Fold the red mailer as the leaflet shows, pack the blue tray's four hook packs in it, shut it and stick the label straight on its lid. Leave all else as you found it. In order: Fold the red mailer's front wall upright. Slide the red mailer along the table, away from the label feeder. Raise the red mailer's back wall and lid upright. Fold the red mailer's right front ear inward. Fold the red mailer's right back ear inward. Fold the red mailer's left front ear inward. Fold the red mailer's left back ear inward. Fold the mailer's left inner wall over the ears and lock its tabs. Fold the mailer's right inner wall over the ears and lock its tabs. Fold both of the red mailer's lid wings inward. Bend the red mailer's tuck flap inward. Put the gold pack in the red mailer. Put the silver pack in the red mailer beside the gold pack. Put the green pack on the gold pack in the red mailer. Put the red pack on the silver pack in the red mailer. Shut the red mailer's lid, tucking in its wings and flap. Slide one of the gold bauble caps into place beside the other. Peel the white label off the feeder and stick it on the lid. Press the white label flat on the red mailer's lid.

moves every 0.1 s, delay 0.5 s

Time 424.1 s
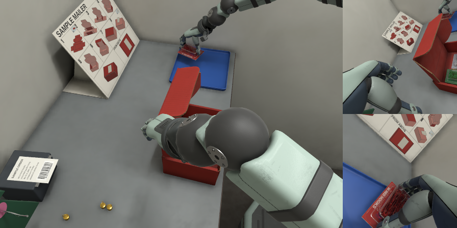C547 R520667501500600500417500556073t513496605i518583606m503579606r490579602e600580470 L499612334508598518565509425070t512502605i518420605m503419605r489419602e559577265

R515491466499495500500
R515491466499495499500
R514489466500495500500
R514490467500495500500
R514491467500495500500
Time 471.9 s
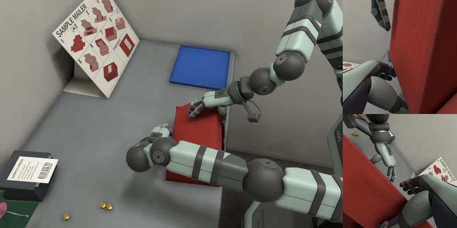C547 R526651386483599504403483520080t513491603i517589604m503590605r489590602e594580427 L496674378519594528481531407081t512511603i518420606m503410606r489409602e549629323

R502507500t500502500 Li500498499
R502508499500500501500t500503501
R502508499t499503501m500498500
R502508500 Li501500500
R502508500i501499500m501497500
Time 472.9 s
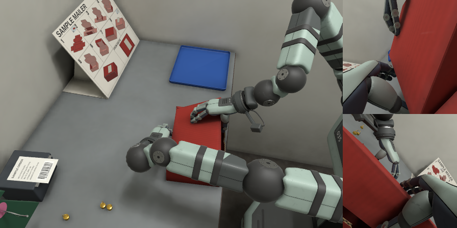C547 R528658386477597504405477520080t513492603i517590604m503591604r489590602e591582425 L496674378519594528481531407081t512511603i517419606m503410606r489409602e549629323

Rm500497501
Li500501501
hold
Rt500503500 Li500502501
Ri500501499m500498501
Li501501500
Ri500502499 Li501500500
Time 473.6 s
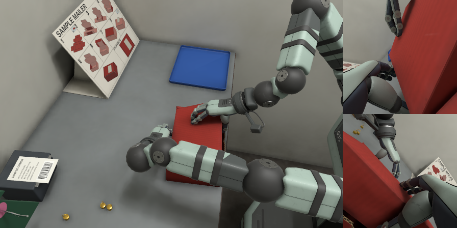C547 R528658386477597505405476520080t513491603i518588604m504590605r489590602e591582425 L496674378519594528481531407081t512511603i517420606m503410606r489409602e549629323

Rt501502500
Li501499500
hold
Li501498499
Ri500502499
Rm500497501 Li501498499
Li501499500
Li501500501
hold
Li501499500
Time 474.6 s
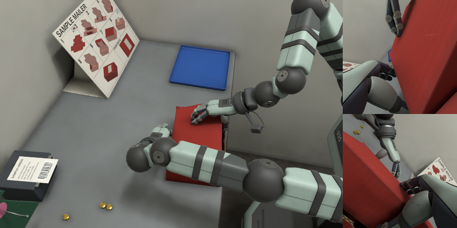C547 R528658386477597505405476520080t513492602i518588604m503590605r489590602e591582425 L496674378519594528481531407081t512511603i517420606m503410606r489409602e549629323

Ri500503499
Ri500503498 Li501498499
Ri501503498 Li501497499
Li501497499
Ri500501500 Li501497499
hold
R501500500499500496500
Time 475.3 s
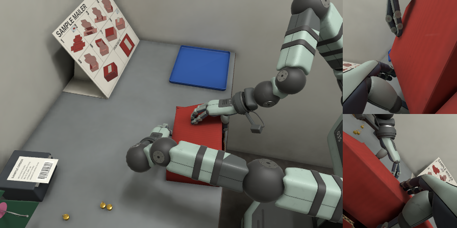C547 R528658386477597505405476520080t513492602i518589604m503590605r489590602e591582425 L496674378519594528481531407081t512511603i517419606m503410606r489409602e549629323

R501499500499500492500m500496501 Li501500500
R500499500498501491500i500499501
R500499500498500491500
R501499500498500491500 Li500501500
R501500500498500492500m500496500
R502500500498500492500 Li500501501
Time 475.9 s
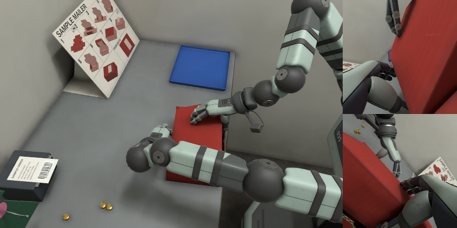C547 R528658386482598504404481520080t513492602i518590604m503590605r489590602e591582426 L496674378519594528481531407081t512511603i518418605m503410606r489409602e549629323

R502501500498500492500 Li500502501
R502503500498500492500t499502501
R503505499498500492500 Li501502500
R503507500498500492500m499494502
R503507500499500493500t500502500
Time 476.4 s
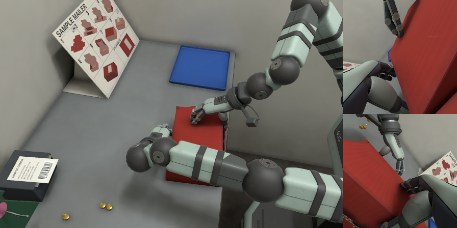C547 R529657386495600501402495521080t514492602i518589604m503591605r489590602e592582428 L496674378519594528481531407081t512511603i517419606m503410606r489409602e549629323

R503506500m500493502
R504505500t500498500 Li500498500
R504505500 Li500492499
R503504499t500497501 Li500491498
R502503499t500498500 Li500492498
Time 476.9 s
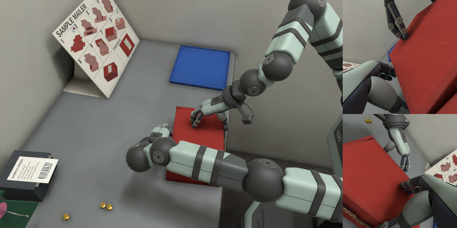C547 R529659386507600498402507521080t513493603i518588605m503590605r489590602e590584428 L496674378519594528481531407081t512511603i518421606m503410606r489409602e549629323

Li500495498
Rt500499500
Rm501497501
Rm501498501
Li500499500
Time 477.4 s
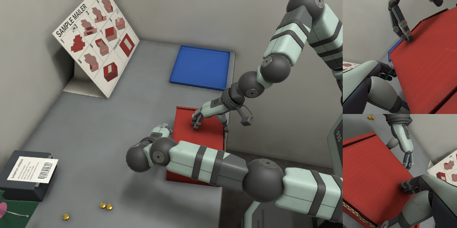C547 R530661385508600499403508521080t513490603i518588605m503588605r489590602e590584428 L496674378519594528480531407081t512511603i518413605m503410606r489409602e549629323

L501497499
R501503499 L495489496500499501500
Rm501499500 L493481492500499503500
R502504499 L497477490500499504500e499483487
L501475488499499504500
Rm501500501 L502474487499499505500
Rm501500501 L502474487499498505500
L502473487500498504500
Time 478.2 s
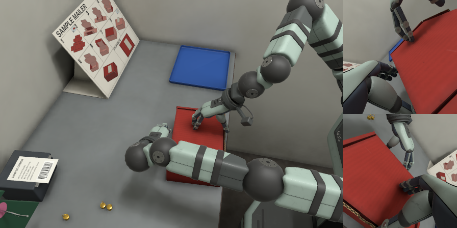C547 R530661385507600499403508521080t513489603i518588605m503588606r489590602e590584428 L494671377517594528481531407081t512511603i517411604m503410606r489409602e549628323

R501504500m501500501 L500476485499497504500
L498484479497493505500
Rm501501501 L497490473496489505500
L497492470496488504500
L498493469495488504500
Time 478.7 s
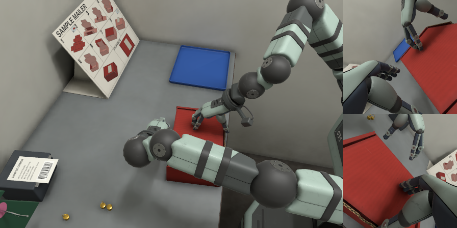C547 R530661385507600499403507521080t513489603i518588605m503588605r489590602e590584428 L493658371509596527481528406081t512511603i517411604m503410606r489409602e549615311

Rm502502500 L499492469495488505500
L499492470495487505500
Rm502503500 L498492470496487505500
L499494476496490504500
L500496487498495502500
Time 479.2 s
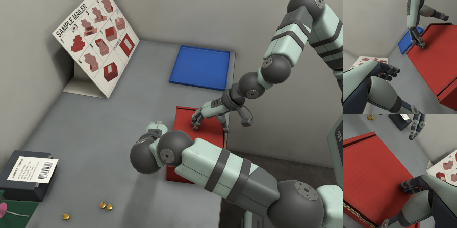C547 R530661385507600499403507521080t513489603i518588605m503588605r489590602e590584428 L491650357496598522494522402081t512511603i517411604m503410606r489409602e552608293

Rm502503500
R501504500499499498500
hold
Rm502504501
hold
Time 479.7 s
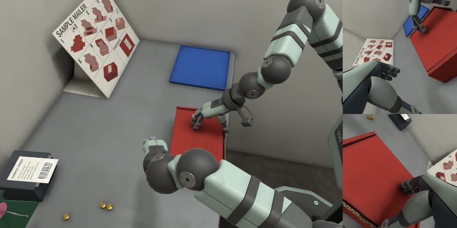C547 R530661385507600499403507521080t513489603i518588605m503589605r489590602e589584428 L490647342484598512514514402081t512511603i517411604m503410606r489409602e557606279

L500500501
Rm502504500 L499500502
Rm502505500
hold
Rm502505499
R501504500
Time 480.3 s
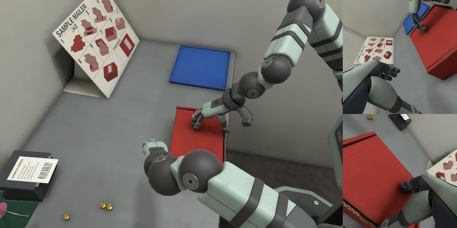C547 R530661385507600499403507521080t513489603i518588605m503589606r489590602e590584428 L490647342484598512514514402081t512511603i517411604m503410606r489409602e557606279

R501501500m502505499
R501496500
R502487501 L501500500
R503478505m499499500
R501479516500497501500m498497500e509497517
R497484528500495503500
R494488536500494504500m499498500
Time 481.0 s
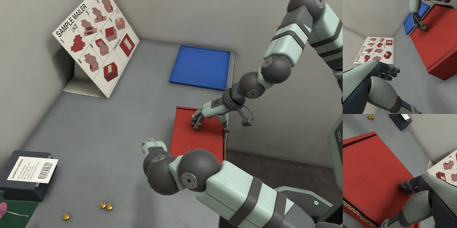C547 R530661385508600499403508521080t513489603i518588605m505593605r489590602e590584428 L489647342484598512514514402081t512511603i517411604m503410606r489409602e557606279

R495489537500493505500
R495488536500493505500
R496488536500493505500
R496487536500493505500
R498488537501493505500
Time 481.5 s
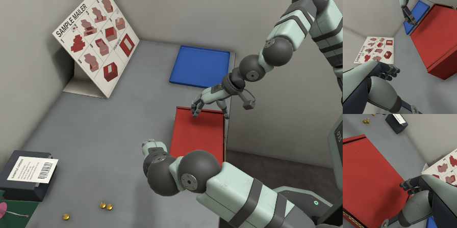C547 R529652396505600499401505515080t513489603i518588605m503591605r489590602e596582438 L489647342484598512514514402081t512511603i517411604m503410606r489409602e557606279

R498489537501493504500
R498490535500494504500e516514525
R499493524500496503500
hold
hold
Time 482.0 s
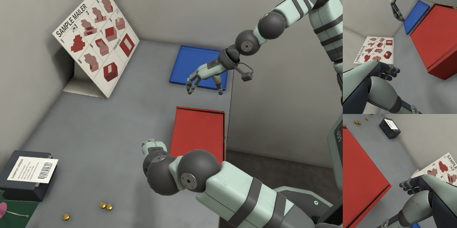C547 R526645416496600500400496501080t513489603i518588605m503590605r489590602e607585455 L489647342484598512514514402081t512511603i517411604m503410606r489409602e557606279

hold
hold
hold
hold
R500499499
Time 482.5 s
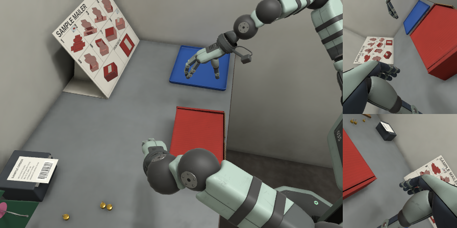C547 R525643426492600499400492495080t513489603i518588605m503590605r489590602e612589462 L489647342484598512514514402081t512511603i517411604m503410606r489409602e557606279

hold
hold
hold
B502500500
B509500500
B521500500
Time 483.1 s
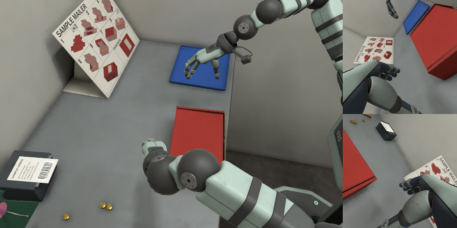C547 R525642426492600500400492495080t513489603i518588605m503590605r489590602e612589462 L489647342484598512514514402081t512511603i517411604m503410606r489409602e557606279

B532500499
B541500499
B546500499
B546500499
B542500499
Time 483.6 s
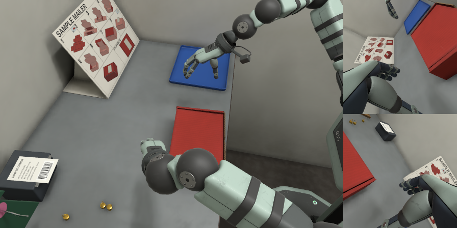C547 R522642426491600500401491495080t513489603i518588605m503590605r489590602e608589462 L486646343484598512514514402081t512511603i517411604m503410606r489409602e553606280

B537500500
B527500500
B515500500
hold
hold
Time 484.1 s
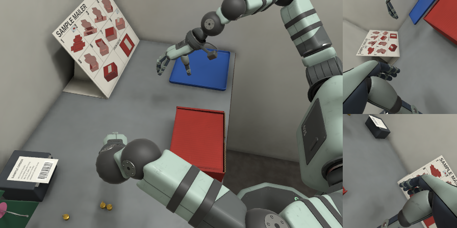C547 R498643432492600500400492495080t513489603i518588605m503590605r489590602e586589468 L462647349485598512514514402081t512511603i517411604m503410606r489409602e530606285

hold
hold
hold
R500501500
hold
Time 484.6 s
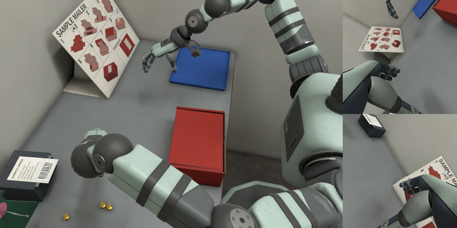C547 R491642433492600500400492495080t513489603i518588605m503590605r489590602e579589469 L455647350484598512514514402081t512511603i517411604m503410606r489409602e523606286

hold
hold
hold
hold
Li499500500m500511500r500505501
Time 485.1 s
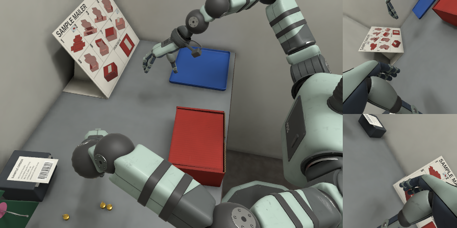C547 R491643433492600500400492495080t513489603i518588605m503590605r489590602e578589469 L455647350484598512514514402081t512511603i517411604m503410606r489409602e522606287

Li497500500m500535491r501530498
Li496500500m501548471r502553478
Lm502540460r502549460
Li498500500m502520466r502527456
Lr501507472
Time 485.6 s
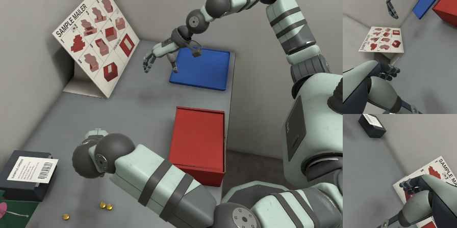C547 R491643433492600500400492495080t513489603i518588605m503590605r489590602e578589469 L455647350484598512514514402081t512511603i517411604m503412606r489410603e522606287

hold
Lm500501498r500500496
L502503496499501499500t500497501i499503501
L504511488497502496500t500495501i499505501
L504518482495503494500t500493501i500507501
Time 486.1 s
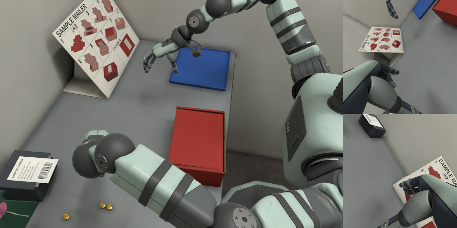C547 R491643433492600500400492495080t513489603i518588605m503590605r489590602e578589469 L455647350484598512514514402061t512511603i513412604m505463565r491466559e522606287

L504520481495503493500t500493499i500505500
L504520481494503493500t500493495i500505497
L504520480494504494500t500492492i500505494
L503519483496503495500t500494492i500507491
L502518488498502497500t500496494i500508489
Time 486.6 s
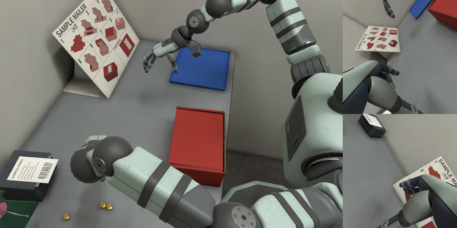C547 R491643433492600500400492495080t513489603i518588605m503590605r489590602e578589469 L456652346490599508512509401053t512506604i512416605m505464563r491466555e522606288

L501518492t500495493i501509491
L502518493t500495495i500504495
L502517493500501500500t500493496i500504499
L502516492i500505500
L502517492500501501500t501493499
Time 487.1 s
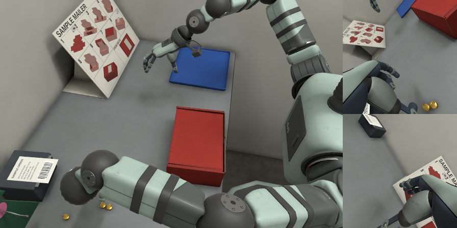C547 R491643433492600500400492495080t513489603i518588605m503590605r489590602e578589469 L457662336500600501506501400037t513495596i513427596m505464563r491466555e520607291

L501518492500502501500i501505500
L501515494i501505500
L501508497
Lt500499500i500502500
Lt500499500
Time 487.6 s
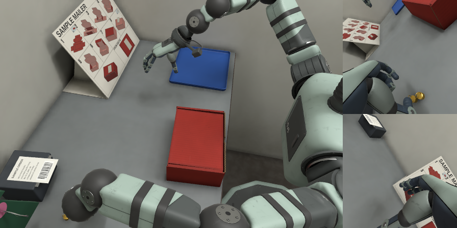C547 R491643433492600500400492495080t513489603i518588605m503590605r489590602e578589469 L457672332500600500505500400025t513487591i513436592m505464563r491466555e520612288

Lt500498500
Lt500500499i500502500
Lt500497499i501505498m500500498r500500499
Lt500499500i500499500m500500499r501500500
L502498500i500498500m500499500
Lm500500501r500500501
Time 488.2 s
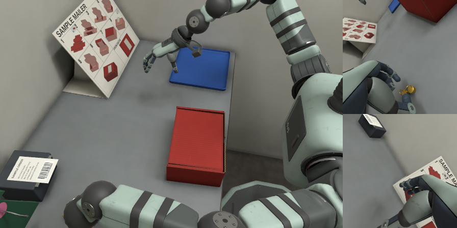C547 R491643433492600500400492495080t513489603i518588605m503590605r489590602e578589469 L457677330500600500504500400017t514482590i514441591m505464563r491466555e520614287

L501499500
hold
L501500501
L499504503
L497509505
L498511504
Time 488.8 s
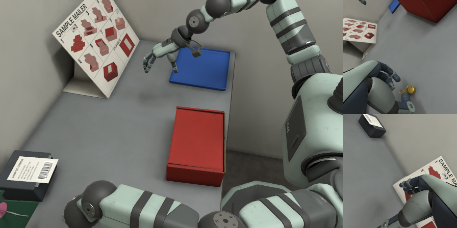C547 R491643433492600500400492495080t513489603i518588605m503590605r489590602e578589469 L457676330500600500504500400016t514481590i514440591m505463562r491466556e520614287

L500510501
L501509500
L501509500
L501508500
L501506501
L501504501
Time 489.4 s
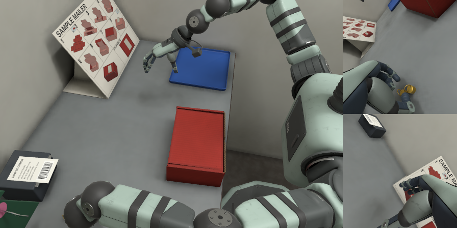C547 R491643433492600500400492495080t513489603i518588605m503590605r489590602e578589469 L456681332500600500504500400016t514481590i514440591m505464562r491466556e518616289

L502503501
L502502500
hold
hold
L501499500
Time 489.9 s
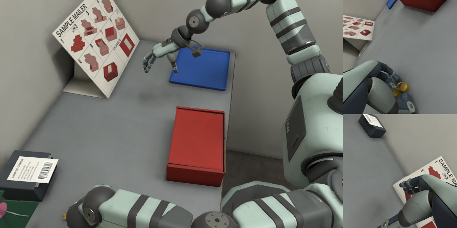C547 R491643433492600500400492495080t513489603i518588605m503590605r489590602e578589469 L456685332500600500504500400016t514481590i514440591m505464562r491466556e518619289

Lt501499500i500501500
L501499499t500498500i500502500m500500499r500500499
L501500498t500497499i500503499m500500497r500500497
Lt500498500i500502500m499500500r500501500
Lt501496501i501504501m500500501r500500501
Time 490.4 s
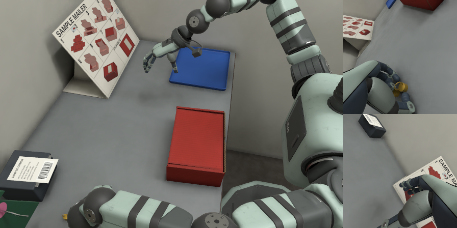C547 R491643433492600500400492495080t513489603i518588605m503590605r489590602e578589469 L456686332500600500504500400016t514481590i514440591m505464562r491466556e518619288

Lt501497501
Li500504500
Lt500498500i500505500
Lt500498500i500505500
Lt500497500
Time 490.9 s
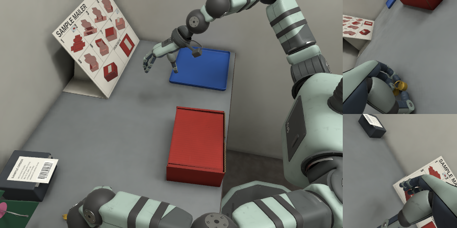C547 R491643433492600500400492495080t513489603i518588605m503590605r489590602e578589469 L456686332500600501504501400012t514478590i514443591m505464562r491467555e518619288

Li501505501
Lt500501499i500501499
Lt500498498i501503498m500500498r500500498
L502500499m500500497
L502496499t500496499r500500497
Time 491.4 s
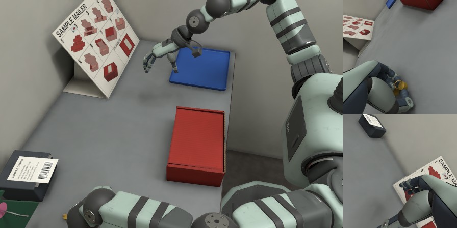C547 R491643433492600500400492495080t513489603i518588605m503590605r489590602e578589469 L456686332500600500504500400005t515474591i515450592m505464562r491466556e518619288

L501493500t500498500i500502500m500500497e498501505
L502491501t500499500i500502500m500500497r500500498
L503492501t500499501i500500502m500500503r500500503
L502494500t500496501i500503501
Lt500496501i500503501r500500503
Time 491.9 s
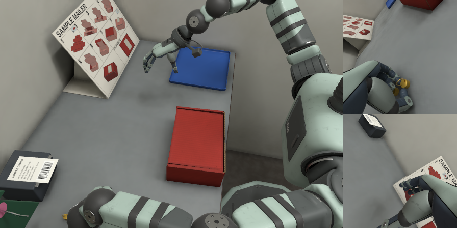C547 R491643433492600500400492495080t513489603i518588605m503590605r489590602e578589469 L456685332500600500504500400002t515472589i516453590m505463560r491466554e518619288

Lt500495500i500504500
Lt500496500
Lt500496500
L501499500t500497500
L499493500t500499500i500499500
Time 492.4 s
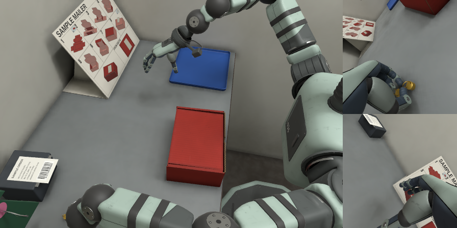C547 R491643433492600500400492495080t513489603i518588605m503590605r489590602e578589469 L456682332500600500504500400000t515469590i516455592m505464562r491466556e518618288

L498486500
L504478499t500504500i500495500
L512473498t500508500i499492500
L511480498t500512501i499489500
Lt499512500i498489500
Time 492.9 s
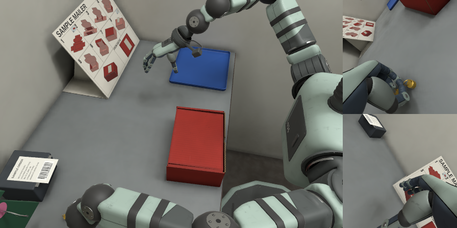C547 R491643433492600500400492495080t513489603i518588605m503590605r489590602e578589469 L456681332500600501504501400000t515465591i516456592m505464562r491466556e518617289

hold
hold
hold
hold
Li500499501m500500501
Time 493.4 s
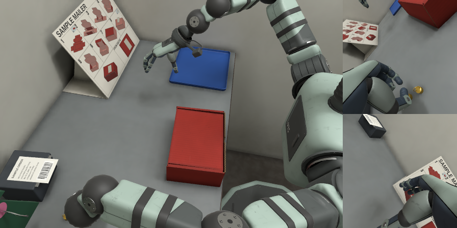C547 R491642433492600500400492495080t513489603i518588605m503590605r489590602e578589469 L459672331499600501504501400008t514475591i515446592m505463562r491466556e520612286

Lt501505505i500493507m499500508
Lt500515512i501482512m499493525
Lt501525513i502474511m499469539
Lt500526508i504480506m501450534
Lt499517502i503488501m501454519
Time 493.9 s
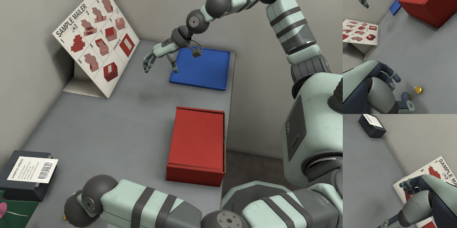C547 R491643433492600500400492495080t513489603i518588605m503590605r489590602e578589469 L458672331500600500504500400015t514480591i514441592m505463562r491466556e520612286

Lt498508498i504495499m501474503
Lm500489499
hold
Lt500501500
hold
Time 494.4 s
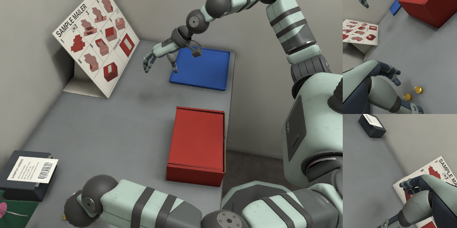C547 R491643433492600500400492495080t513489603i518588605m503590605r489590602e578589469 L458672331500600500504500400078t514508604i517413605m505422606r491466556e520612286

Lm500499501
hold
hold
L503502500t500497501i500503501m500504500
L504506500t500494501i500506501m500507500
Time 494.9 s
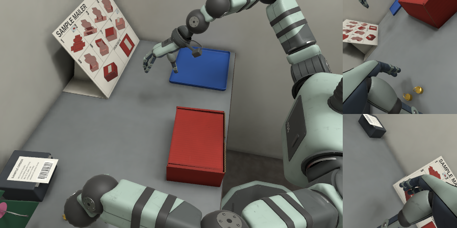C547 R491643433492600500400492495080t513489603i518588605m503590605r489590602e578589469 L458672331500600500504500400081t513511603i520412605m505411605r491466556e520612286

L505508500t500491501i500509501m500510500
L505507499t500490501i500510500m500511500
L503506499t500489500m500511500
L501505500t500489500m500511500
L501505500t500490500i501502499m500511500
L501505500t500490500i501506500m500512500
